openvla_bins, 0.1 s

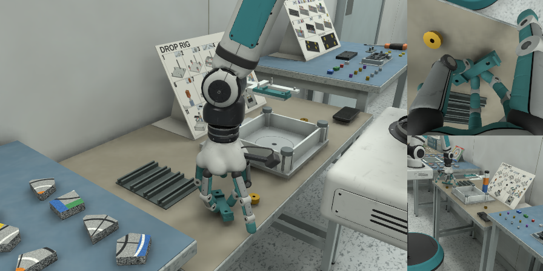R 38 138 747, 0 91 42, -97 10 -21, 21, tips 0 -18 146, 94 -30 143, 11 16 146, -11 15 147, -100 -33 140. Base. Camera 471, 0 -91 -42

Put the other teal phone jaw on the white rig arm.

131 118 128 128 126 127 11 128 128 128 128 128 128 128 128 128 128 128 128 128 128 128 128 128 128
